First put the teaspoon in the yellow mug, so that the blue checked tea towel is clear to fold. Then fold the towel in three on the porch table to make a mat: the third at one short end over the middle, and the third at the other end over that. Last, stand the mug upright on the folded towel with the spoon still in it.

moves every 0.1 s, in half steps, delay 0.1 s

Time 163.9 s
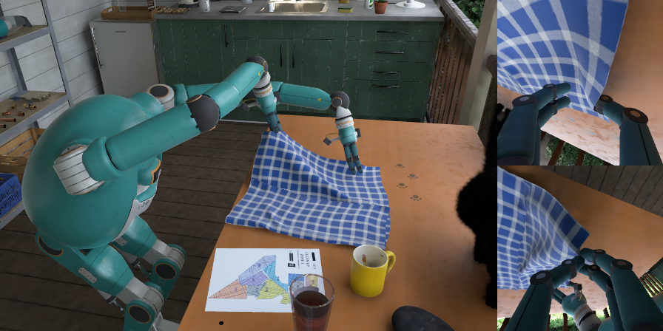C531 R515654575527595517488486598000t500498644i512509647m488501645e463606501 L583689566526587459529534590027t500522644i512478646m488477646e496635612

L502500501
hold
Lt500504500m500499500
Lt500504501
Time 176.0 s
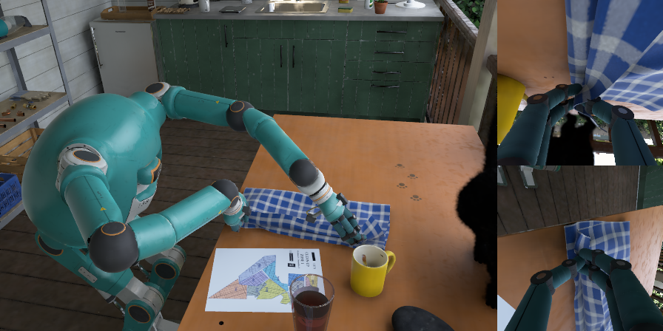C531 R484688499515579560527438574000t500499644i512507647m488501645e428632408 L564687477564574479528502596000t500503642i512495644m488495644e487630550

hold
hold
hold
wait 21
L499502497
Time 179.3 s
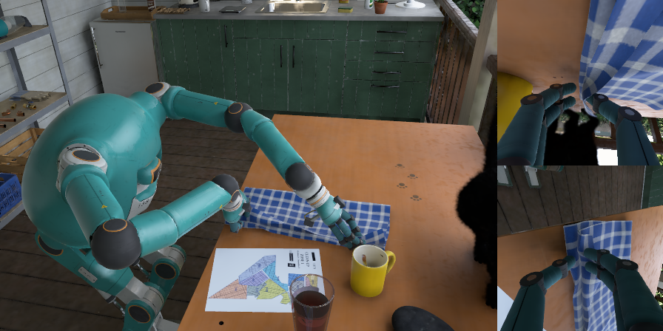C531 R484687499514582555528443577018t500482646i512516647m488518647e430629409 L562687473566571478529503596018t500518645i512484646m488483647e485630548

R501488503485500503500t500497500i500503500m500501500 L494502483494502494500t500502500i500497500m500497500
R503486504484500505500t500494500i500507500m500505500 L494502481494502494500m500498500
R504486502484500505500t500497500i500503500m500502500 L494504483495502497500t500502500i500497500m500498500
R501490503486500504500t500495500i500505500m500505500 L496502486495500497500
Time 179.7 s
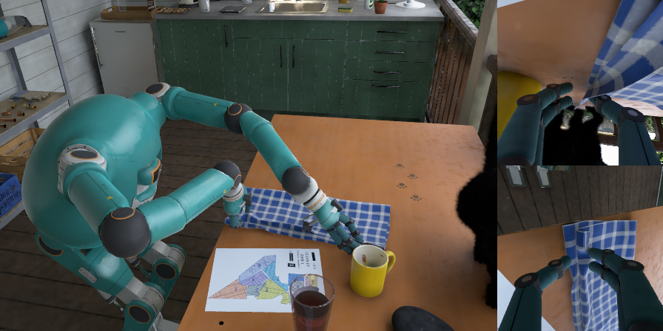C531 R485684499511588545530453583027t500477646i512522647m488522647e435626412 L561687469569568474530506595022t500520645i512481646m488481647e485631547

R499494502490500501500 L496502491497500496500i500499500
R500496500 L498502495
hold
hold
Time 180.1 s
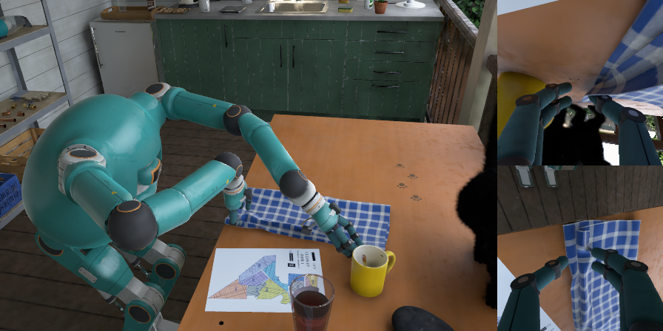C531 R485683499511590542530457585034t500474646i512525647m488525647e437624414 L561687467570567473530506595024t500521646i512480647m488480647e484632546

hold
R498496495499502502500i500501500 L496498503500500504500
R496490486497504505500t500498500i500502500m500502500 L492496502500502509500t500501500i500499500m500499500
R491482475494508506500 L488494505500502516500
R490476465494512506500t500497500i500503500m500503500 L482494508501504523500t500502500i500498500m500498500
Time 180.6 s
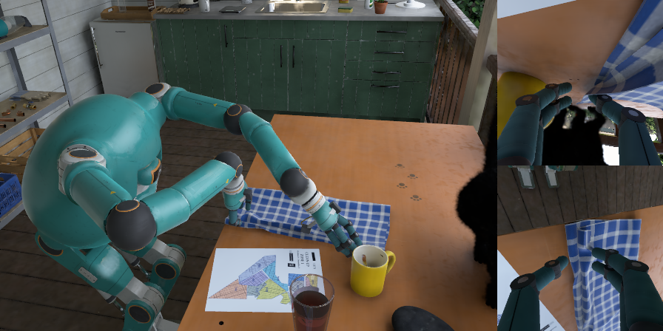C531 R484682497509591540533459585036t500473646i512526647m488526647e435623413 L560687468566570473531508595025t500521646i512480647m488480647e485630548

R489472458493516508500 L479494509501504528500
R487470454491518509500t500497500i500503500m500503500 L476494510501504528500t500502500i500498500m500498500
R485470453492522507500i500503499m500503499 L475494509499506527500
R483472452492524507500t500497499m500503499 L475494509499506527500m500498500
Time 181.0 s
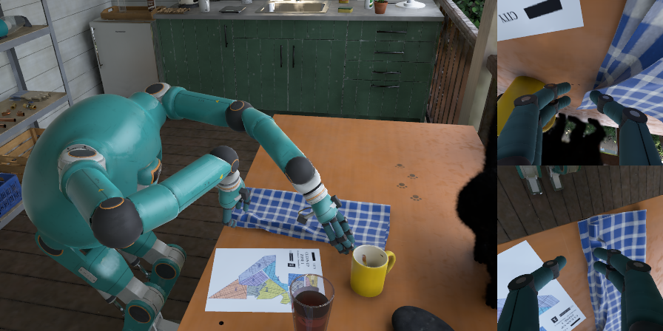C531 R481676487509594534546466582042t500470646i512529647m488529647e428618409 L554686470550582471531514594028t500523646i512478647m488478647e487629550

R483474452490526506500t500497500i500504500m500503500 L474496511498504524500t500501500i500499500
R483474452491528504500t500497500m500503500 L472498510499504522500t500501500i500498500
R483474452492528502500t500496500i500504500m500504500 L472498510500504521500t500501500
R482476449492530502500t500496500i500504500m500504500 L472496510500502521500t500502500m500499500
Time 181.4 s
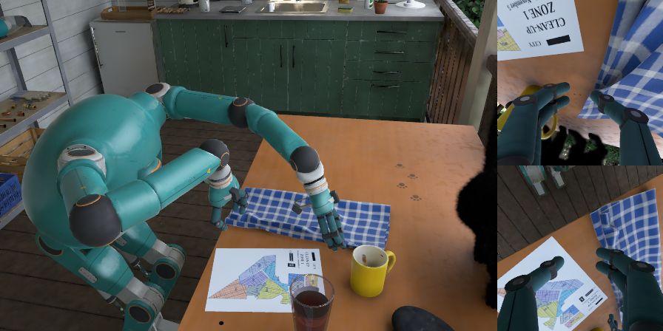C531 R478670476512596525563473573048t500467646i512532647m488532647e419614406 L548686472534589469531521593031t500525646i512476647m488476647e488628553

R482476449493532501500t500496500i500504500m500504500 L469496510501504523500i500499500
R483476452494532499500t500497500i500504500m500504500 L466498511501504523500t500502500i500499500m500498500
R483478452496532498500t500497500i500504500m500504500 L464498512502504522500i500499500
R482480449497534496500t500496500i500504500m500504500 L463498514504504523500i500499500
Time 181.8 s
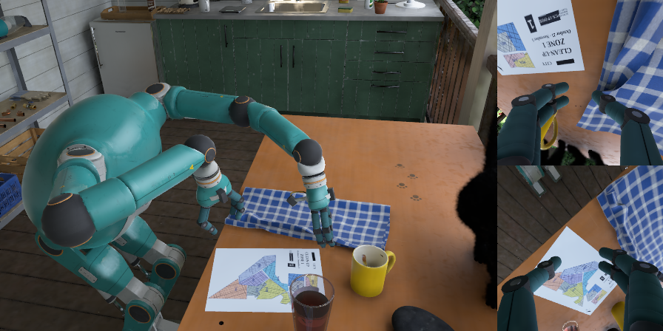C531 R474665465518597517578475557057t500462646i512537647m488536647e409612403 L540685474518593469530525592034t500526646i512475647m488475647e490628555

R482480449498536495500t500496500i500504500m500504500 L463498514503504527500
R484480450500538496500t500496500m500504500 L460500515503504527500
R488482452500538496500t500496500i500504500m500504500 L460500515502504526500
R489486458501534494500t500496500i500504500m500504500 L465498515503504524500
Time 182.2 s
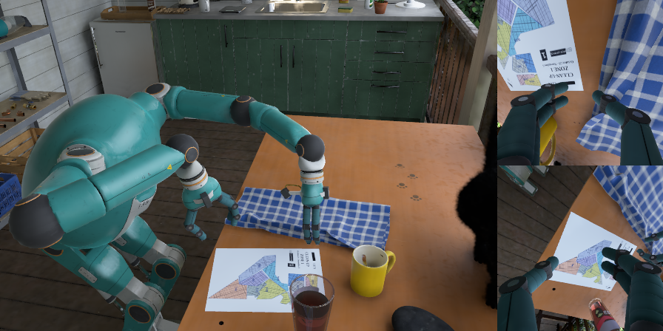C531 R470660454525596511590473533065t500458646i512541647m488541647e397610401 L531685477499596470528529592035t500527646i512474647m488474647e490629557

R491490470501526494500 L474498511503502520500
R494494478502518496500 L481500506501502514500
L489502503
R501500498500502500500
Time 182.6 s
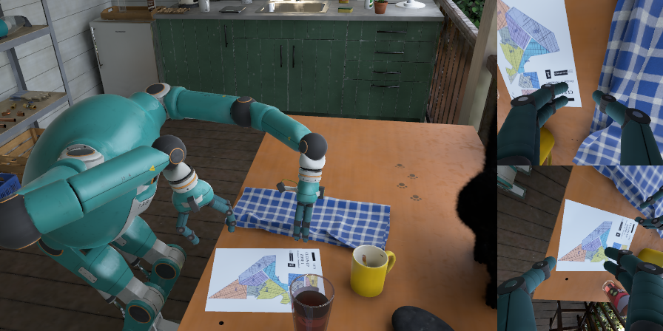C531 R469658448530595507594469517072t500455646i512544647m488544647e390610401 L526685479486595471525531591035t500527646i512474647m488474647e490630556

hold
R500500500
L502498501t500501500i500499500m500499500
L509490505496500500500
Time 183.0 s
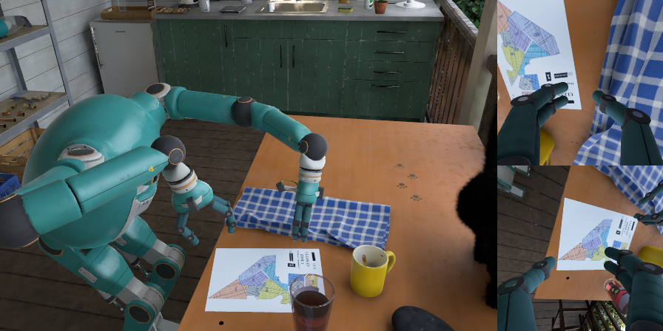C531 R469658448530595507594469517072t500455646i512544647m488544647e391610401 L526685479486595471525531592036t500527646i512474647m488474647e490630557

L520480509490498497500t500501500i500498500m500498500
L536480517487498495500i500499500
L548484524482498495500t500501500i500499500
L555494528481498494500
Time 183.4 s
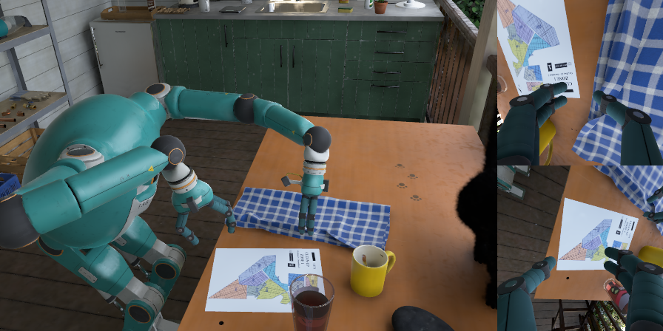C531 R469658448530595507594469517072t500455646i512544647m488544647e391610401 L533681483489592462525539588038t500528646i512473647m488472647e493629563

L558502527483498493500
L551514519484496491500
L541520509487496491500
L528526504490498492500
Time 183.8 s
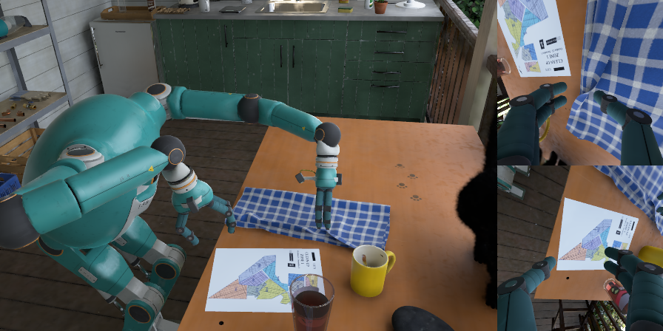C531 R469658448530595507594469517072t500455646i512544647m488544647e391610401 L544683486495587452526548584039t500529646i512473647m488472647e495633569

L517524498494498494500
L506520497
L502512496
L501506498
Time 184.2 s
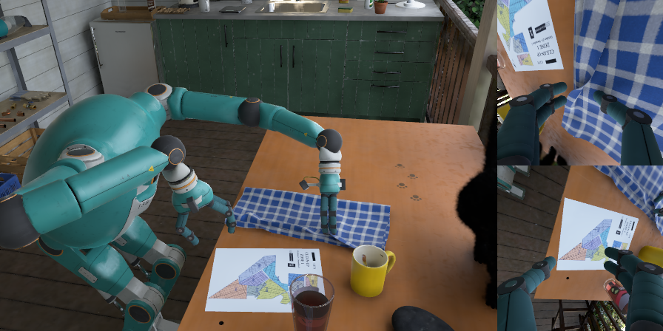C531 R469658448530595507594469517072t500455646i512544647m488544647e391610401 L546687486498586449527549583039t500528646i512473647m488472647e495636569

hold
Lt500501500
hold
L498502499
L493500492
L487500486
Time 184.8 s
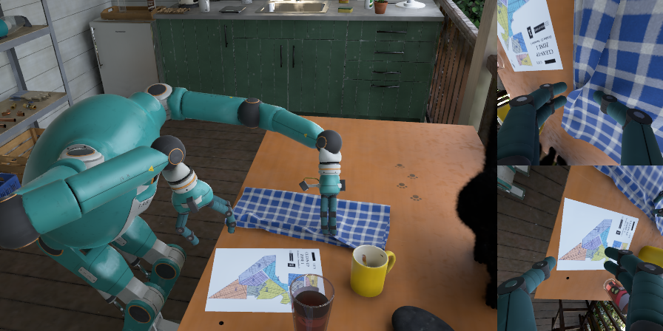C531 R469658448530595507594469517072t500455646i512544647m488544647e391610401 L546687485498586449527549583039t500528645i512473647m488472647e495636569

L479500480499502502500t500502500
L476498478500502504500
L471498482501502510500
L467498489504504514500
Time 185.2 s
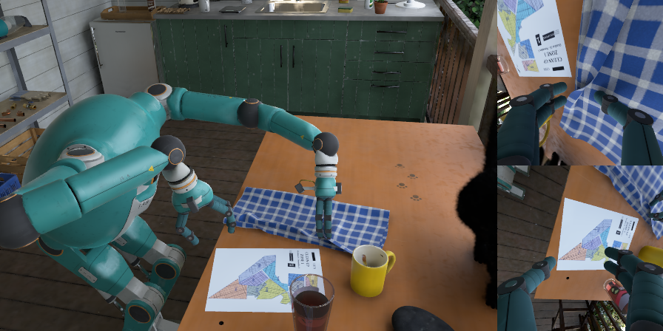C531 R469658448530595507594469517072t500455646i512544647m488544647e391610401 L540687481494586450526550583040t500530645i512473647m488472647e494635566

L466498500505504516500
L466500504504504518500
L467502507504506518500t500499500
L466500509505506516500
